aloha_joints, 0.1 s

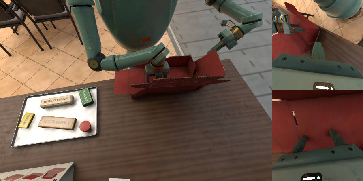R joints 38 11 -69 104 81 -131 130, 324 -1 815, 1 0 -100, 14 99 0, 81. L joints -10 45 15 112 130 -113 42, 313 311 904, 1 -72 -70, 10 69 -71, 0. Torso joints 356. Base. Camera 730 -213 1482, -49 11 -86, 31 95 -5
[-0.178, 0.778, 0.262, 1.958, 2.269, -1.974, 0.741, 0.00, 0.664, 0.184, -1.208, 1.811, 1.420, -2.278, 2.268, 0.73, 0.356, 0.000, 0.000, 0.000]

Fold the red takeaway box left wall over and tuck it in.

[-0.117, 0.838, 0.186, 1.984, 2.274, -1.972, 0.811, 0.00, 0.651, 0.186, -1.213, 1.800, 1.395, -2.253, 2.236, 0.73, 0.355, 0.000, 0.000, 0.000]
